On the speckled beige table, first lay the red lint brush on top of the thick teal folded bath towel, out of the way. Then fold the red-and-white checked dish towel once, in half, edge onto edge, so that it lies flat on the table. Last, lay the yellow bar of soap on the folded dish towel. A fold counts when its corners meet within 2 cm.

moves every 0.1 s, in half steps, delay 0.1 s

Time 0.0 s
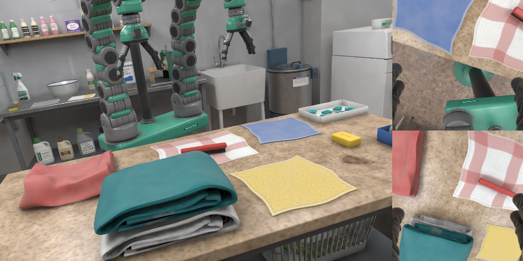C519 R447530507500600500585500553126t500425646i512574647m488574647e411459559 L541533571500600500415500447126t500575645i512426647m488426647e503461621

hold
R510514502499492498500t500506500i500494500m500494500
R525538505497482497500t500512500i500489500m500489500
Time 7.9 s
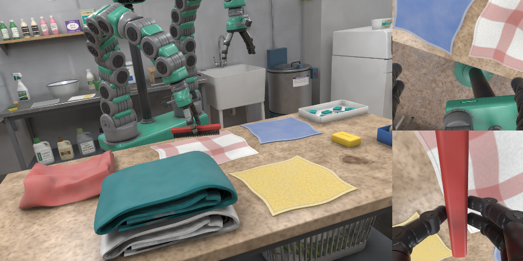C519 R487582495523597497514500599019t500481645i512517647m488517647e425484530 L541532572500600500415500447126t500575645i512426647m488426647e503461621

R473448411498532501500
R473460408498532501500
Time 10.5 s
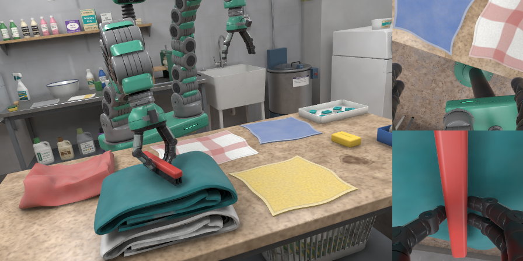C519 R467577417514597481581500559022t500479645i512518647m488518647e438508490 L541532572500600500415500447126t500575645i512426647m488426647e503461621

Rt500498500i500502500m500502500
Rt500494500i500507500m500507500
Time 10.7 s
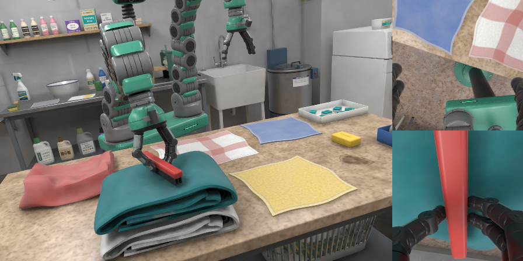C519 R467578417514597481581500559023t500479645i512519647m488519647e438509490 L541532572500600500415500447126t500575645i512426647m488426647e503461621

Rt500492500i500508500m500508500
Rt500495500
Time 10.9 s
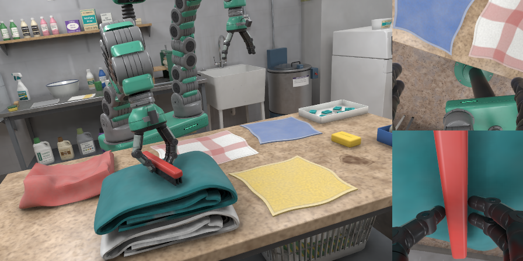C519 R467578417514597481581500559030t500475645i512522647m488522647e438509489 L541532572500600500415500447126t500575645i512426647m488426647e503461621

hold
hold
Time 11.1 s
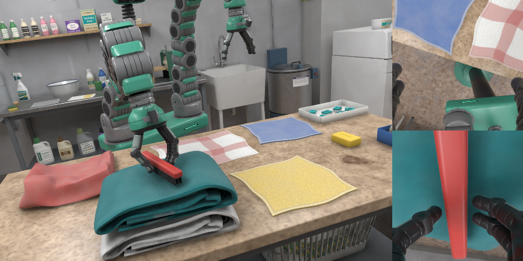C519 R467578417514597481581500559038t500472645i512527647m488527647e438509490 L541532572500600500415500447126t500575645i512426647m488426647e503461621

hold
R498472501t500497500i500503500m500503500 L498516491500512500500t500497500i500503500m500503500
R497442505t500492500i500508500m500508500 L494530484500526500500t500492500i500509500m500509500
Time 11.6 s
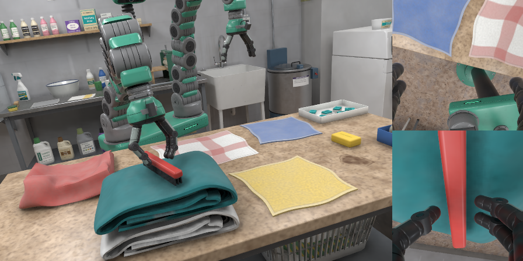C519 R466571417514597481581500559044t500469645i512530647m488530647e438506490 L540536570500600500410500456125t500572646i512430647m488430647e503462620

R494464549503524500500 L493536482500530500500t500491500i500511500m500511500
R493486560503532500500 L494536484500530500500t500494500i500511500m500511500
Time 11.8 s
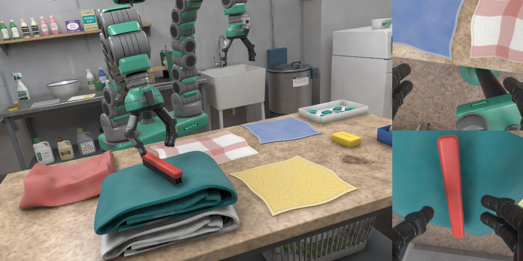C519 R466565421512598482584500555060t500461645i512538647m488537647e438502493 L540540568500600500406500466108t500564646i512438647m488438647e503464619

R492500569507534502500i500501500m500501500 L495536481499530498500t500495500i500511500m500511500
R492502569507534502500 L495534481499530498500t500494500i500511500m500511500
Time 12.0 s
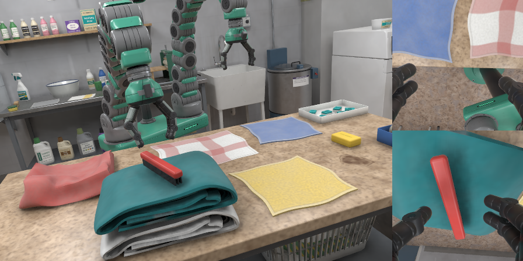C519 R464563429509598481591499541064t500459645i512540647m488540647e434493502 L539545565500600500402500481095t500558646i512446647m488446647e504466616

R492502569506536501500 L493536482500530500500t500493500i500511500m500511500
R494504568506536501500 L495538481498530501500t500492500i500504500m500504500
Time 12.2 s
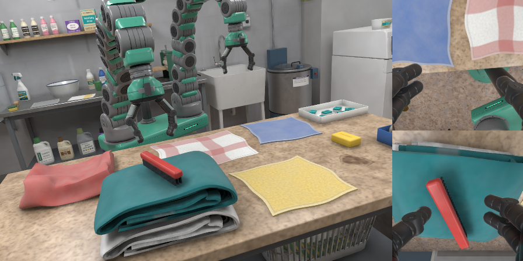C519 R464564437506598482596499529064t500459645i512540647m488540647e432489508 L538549563500600500400500492086t500555646i512452647m488452647e505467614

R492502569506534501500 L496536483497530500500t500492500i500505500m500505500
R492506569508534501500 L494536484499530498500t500491500i500504500m500504500
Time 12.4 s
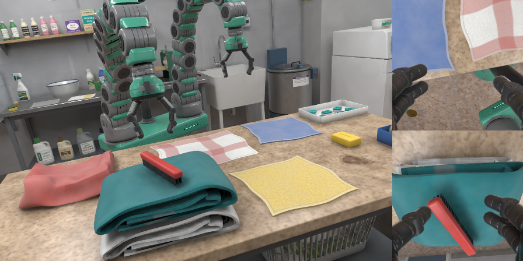C519 R463564444504598482599499515064t500459645i512540647m488540647e430485513 L538553561500600500400500504077t500550646i512456647m488456647e506469613

R492506566508536501500 L493536482500530500500t500502500i500501500m500501500
R494510565506536501500 L495536481500532500500t500496499i500506499m500506499
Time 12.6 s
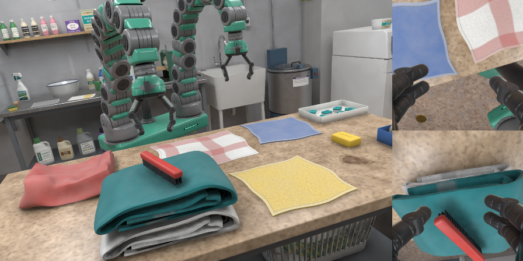C519 R462565452501599484600499502064t500459645i512540647m488540647e430482518 L537557559500600500401500515070t500545646i512459647m488459647e506470611

R494516565506534501500 L495536481499530498500t500501500i500501500m500501500
R494514565507534499500 L495536481499530498500t500496500i500501500m500501500
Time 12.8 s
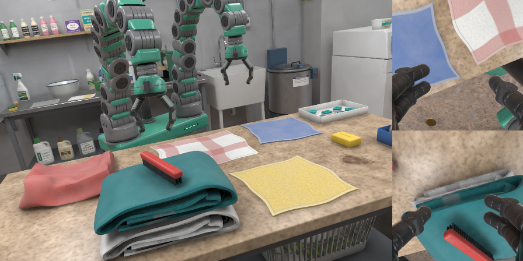C519 R461566459499599484599499488064t500459645i512540647m488540647e429480523 L537561557500600500404500527068t500546646i512460646m488460646e507472609

R491520564507536499500 L493536482500530500500i500501500m500501500
R491522562506536498500 L496536483500530500500t500489499i500508499m500508499
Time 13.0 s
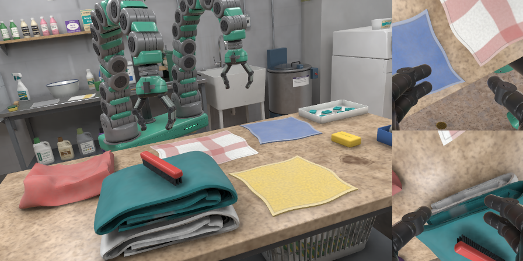C519 R460568466497599487597499475064t500459645i512540647m488540647e429479527 L536565555501600500408501538067t500545646i512460647m488460647e508474607

R493524560505534496500 L496536483497530500500t500499500i500499500m500499500
R494526562505534496500 L494536484497530500500t500499499i500498500m500498500
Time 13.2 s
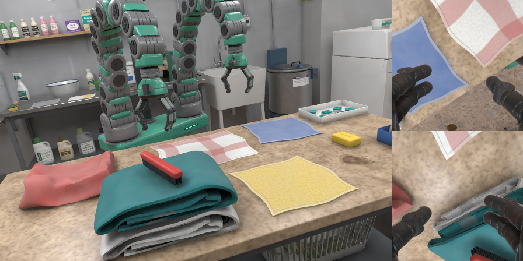C519 R459571473497599488593499462064t500459645i512540647m488540647e428478532 L536569553500600500413500548058t500540646i512464646m488464646e509476605

R491532562506536498500 L493534482500530500500t500502500
R493530558505536496500 L493534479499530498500i500498500m500498500
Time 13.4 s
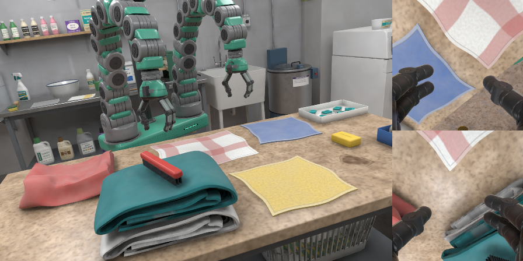C519 R458574480496599490587498450064t500459645i512540647m488540647e428478536 L535573551500600500419500558062t500541645i512461646m488461646e510478603

R494532559505534496500 L495536481499530498500
R493532560505534496500 L496536483500530500500
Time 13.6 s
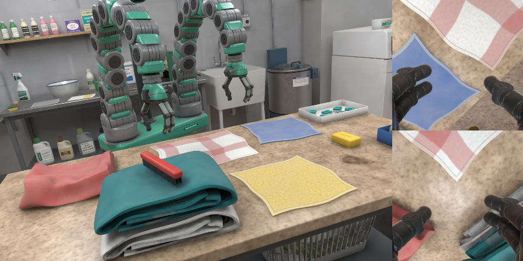C519 R457578487497600491579497439064t500459645i512540647m488540647e428478540 L534577549501600499426501567063t500541645i512461646m488461646e511480601

R493536560505536496500 L496536483500530500500
R493534558505536496500 L496536483499530498500
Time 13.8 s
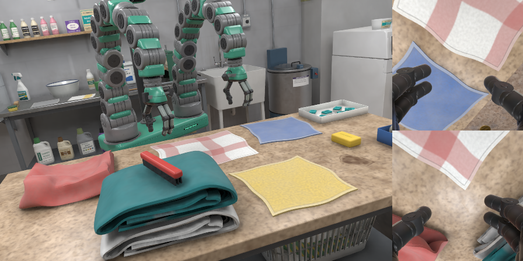C519 R457582493497600493570497429064t500459645i512540647m488540647e429478544 L534581547500600500434500575064t500541645i512460646m488460646e512482598

R490534560505534496500 L493536482497530500500
R493532558505534496500 L493534482497530500500
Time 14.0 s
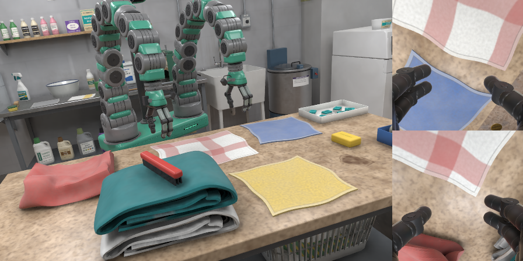C519 R456586500497600495560497420064t500459645i512540647m488540647e429479548 L533585545501600499443501582064t500541645i512460646m488460646e513485596

R494534559505534496500 L493534482500530500500
R492534559505534496500 L493536482500530500500
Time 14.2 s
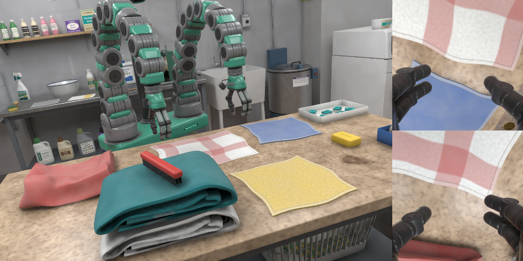C519 R455589507498600496549497413064t500459645i512540647m488540647e430479551 L533589543500600499453501588064t500541645i512460646m488460646e514487594

R492532556505534496500 L496538483499530498500
R494530552503532497500 L496534483499528498500
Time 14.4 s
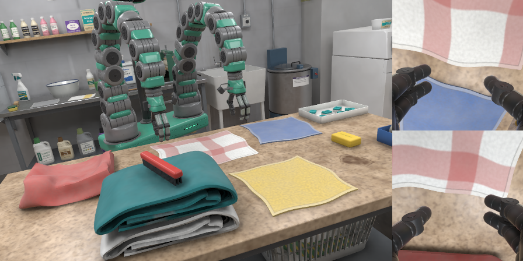C519 R454593513499600497537498407064t500459645i512540647m488540647e430480555 L532593541500600499464501593064t500541645i512460646m488460646e515489591

R495516532502520499500 L497522490500518500500
hold
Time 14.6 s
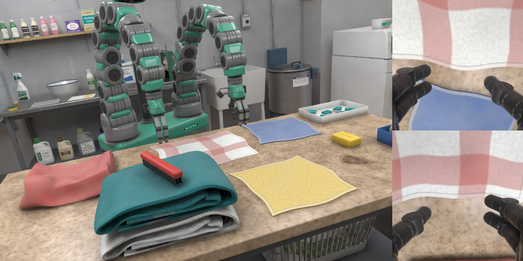C519 R454596518500600498526498404064t500459645i512540647m488540647e431481558 L531596539501600499473501596064t500541645i512460646m488460646e515491590

R500500500
hold
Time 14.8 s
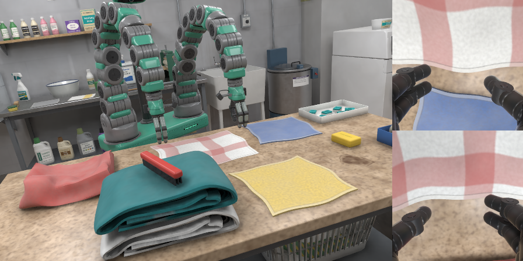C519 R453596519500600498525498403064t500459645i512540647m488540647e431481558 L531597539500600499474501597064t500541645i512460646m488460646e515491590

R500506500 L500504500
R501532502 L500532500
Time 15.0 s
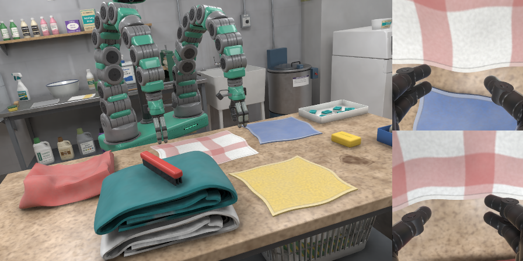C519 R453596519500600498525498403064t500459645i512540647m488540647e431481558 L531597539500600499474501597064t500541645i512460646m488460646e515491590

R503560500 L498560501
R502570499 L498570501
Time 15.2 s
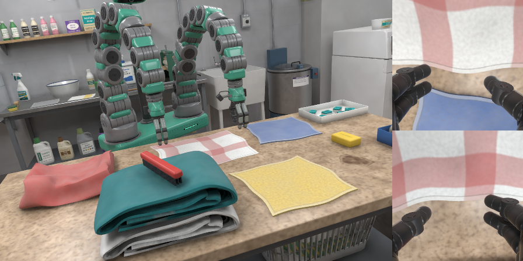C519 R454601519500600499525499403064t500459645i512540647m488540647e433485554 L531601539500600499474501597064t500541645i512460646m488460646e516495587

R502566499 L500566500
R500552503 L500552500
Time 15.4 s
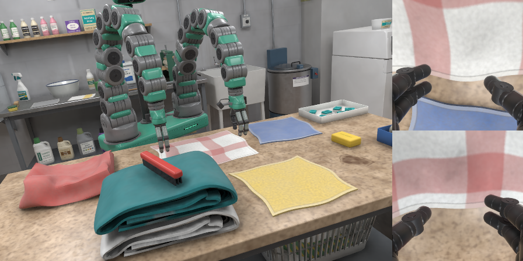C519 R454609518500600499525499403064t500459645i512540647m488540647e436489550 L531609539500600499474501597064t500541645i512460646m488460646e517499585

R498536501 L500536500
R498518501 L500518503
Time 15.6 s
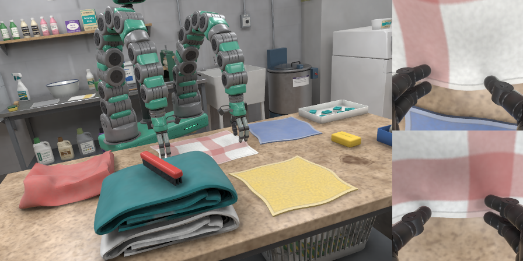C519 R454614519500600499525499403064t500459645i512540647m488540647e437491548 L531614539500600499474501597064t500541645i512460646m488460646e518501583

L500506503
hold
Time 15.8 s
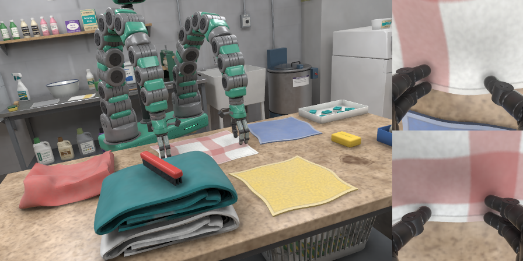C519 R454615519500600498525498403064t500459645i512540646m488540647e437491549 L531615539500600499474501597064t500541645i512460646m488460646e518501583

hold
Rt500505500i500495500m500495500 Lt500495500i500505500m500505500
hold
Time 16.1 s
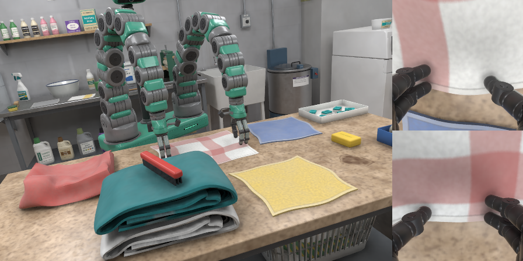C519 R454615519500600498525498403063t500460645i512540646m488540647e437491549 L531615539500600499474501597063t500541645i512460646m488460646e518501583

hold
Rt500505500i500495500m500495500 Lt500495500i500505500m500505500
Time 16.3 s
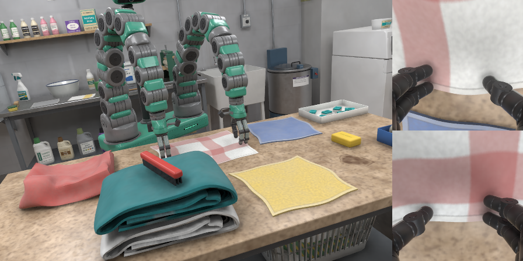C519 R454615519500600498525498403059t500462645i512538646m488538646e437491549 L531615539500600499474501597058t500538645i512463646m488463646e518501583

Rt500505500i500495500m500495500 Lt500495500i500505500m500505500
Rm500495500 Li500505500m500505500
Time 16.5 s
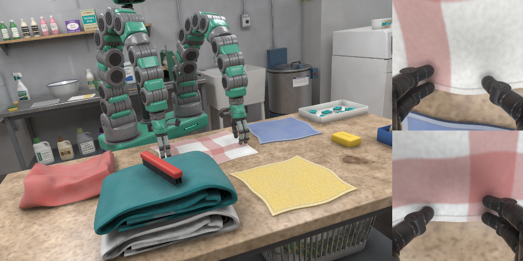C519 R454615519500600498525498403055t500464645i512536646m488536646e437491549 L531615539500600499474501597054t500537645i512466646m488466646e518501583

Rt500505500i500495500m500495500 Lt500495500i500505500m500505500
Rm500495500 Li500505500m500505500
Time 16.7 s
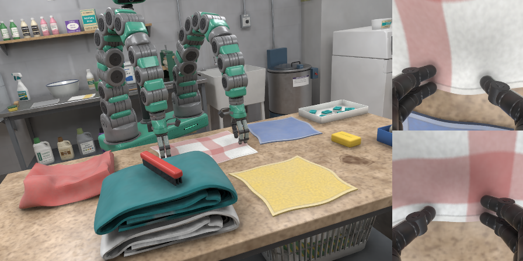C519 R454615519500600498525498403053t500465645i512535646m488534646e437491549 L531615539500600499474501597051t500536645i512467646m488467646e518501583

Rt500505500i500495500m500495500 Lt500495500m500505500
Rm500495500 Li500505500m500505500
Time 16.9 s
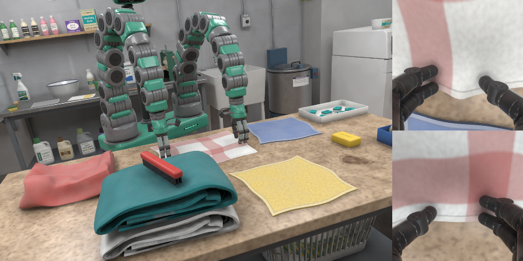C519 R454615519500600498525498403048t500467645i512532646m488532646e437491549 L531615539500600499474501597046t500533645i512470646m488470646e518501583

Rt500505500i500496500m500495500 Lt500496500m500505500
Ri500496500 Lt500496500i500504500
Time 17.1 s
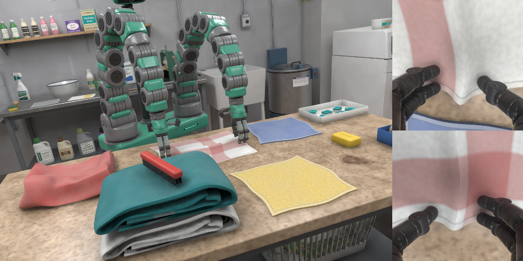C519 R454615519500600498525498403045t500468645i512531646m488530646e437491549 L531615539500600499474501597042t500532645i512472646m488473646e518501583

Rt500505500i500496500m500496500 Lt500496500i500504500m500504500
Rt500505500i500496500m500496500 Lt500496500i500504500m500504500
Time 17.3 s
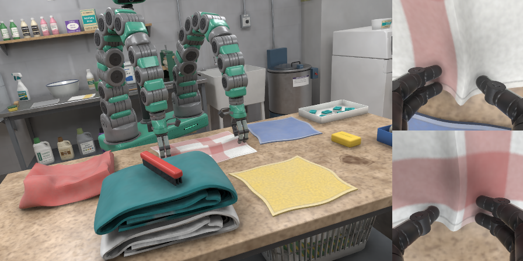C519 R454615519500600498525498403043t500469645i512529646m488528646e437491549 L531615539500600499474501597039t500531645i512474646m488474646e518501583

Ri500496500m500496500 Lt500496500i500504500m500504500
Rt500505500m500496500 Lt500496500i500504500m500504500
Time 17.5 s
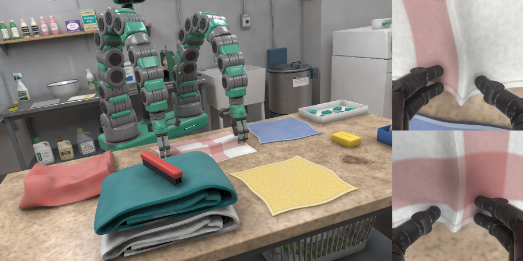C519 R454615519500600498525498403038t500472645i512527646m488526646e437491549 L531615539500600499474501597035t500529645i512476646m488477646e518501583

Ri500496500m500496500 Lt500496500i500504500m500504500
Rt500505500m500496500 Lt500496500i500504500m500504500
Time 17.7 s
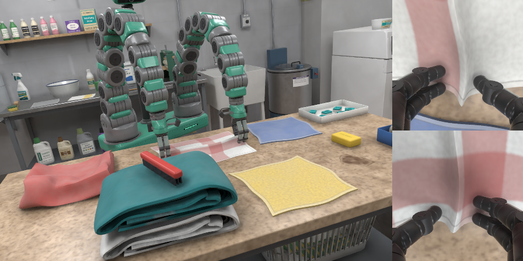C519 R454615519500600499525499403035t500473645i512525646m488524646e437491549 L531615539500600499474501597031t500527645i512479646m488479646e518501583

Rt500505500i500496501m500496501 Lt500496500i500504500m500504500
Rm500496501 Lt500496501i500504501m500504501
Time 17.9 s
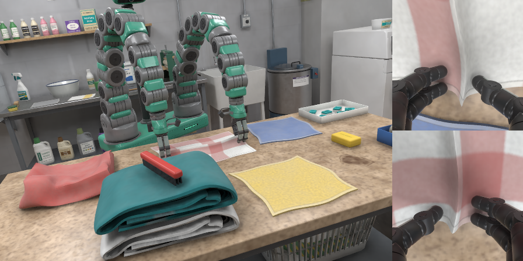C519 R454615519500600499525499403032t500474645i512524646m488523646e437491548 L531615539500600499474501597028t500526645i512480646m488481646e518501583

Rt500505500i500496500m500496500 Li500504501m500504501
Rt500505500i500496500m500495500 Lt500496500i500504500m500504500
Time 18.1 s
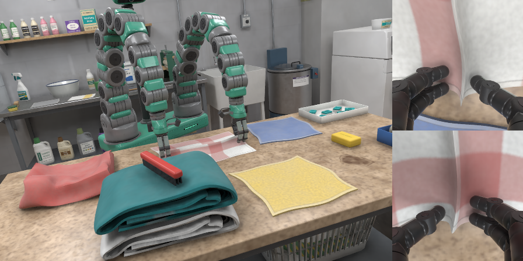C519 R454615519500600498525498403027t500477645i512522646m488520646e437491549 L531615539500600499474501597023t500523645i512483647m488483647e518501583

Rt500505500i500496500m500495500 Lt500495500i500505500m500505500
Rt500505500i500496500 Lt500495500i500505500m500505500
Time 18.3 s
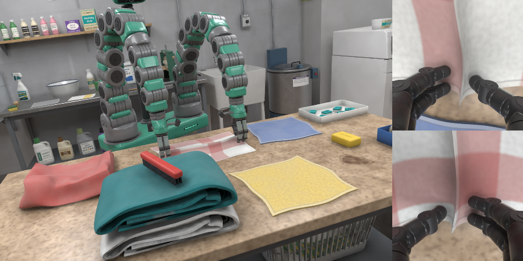C519 R454615519500600498525498403022t500479645i512519646m488518646e437491549 L531615539500600499474501597019t500521645i512485647m488486647e518501583

Rt500505500i500496500m500496500 Lt500496500i500505500m500505500
Rt500505500i500496500m500496500 Lt500496500i500505500m500505500
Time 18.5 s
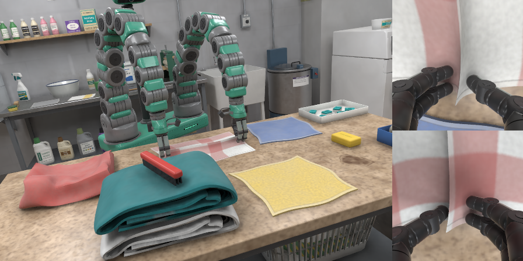C519 R454615519500600498525498403019t500481645i512518646m488516646e437491549 L531615539500600499474501597014t500519645i512487647m488488647e518501583

Rt500505500m500496500 Lt500496500i500505500m500505500
Rt500505500i500497501m500496501 Lt500496500i500505500m500505500
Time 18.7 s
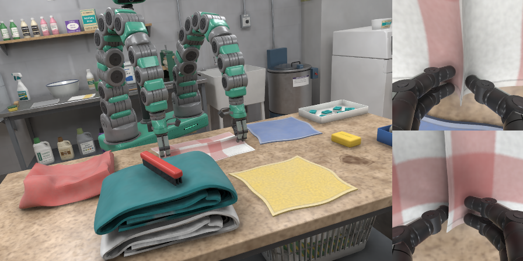C519 R454615519500600499525499403013t500484645i512515646m488513646e437491549 L531615539500600499474501597010t500517645i512491647m488490647e518501584

Rt500505500i500497501m500496501 Lt500501500i500505500m500506500
Rt500505500i500496500m500496500 Li500506500m500501500
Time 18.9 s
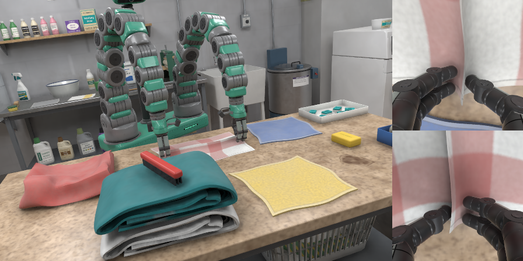C519 R454615519500600498525498403009t500487645i512513646m488511647e437491549 L531615539501600499474501597009t500518646i512493647m488491647e517501584

Rt500505500i500496500m500495500 Li500505500m500501499
Rt500506500i500495500m500495500 Lt500499500m500502499
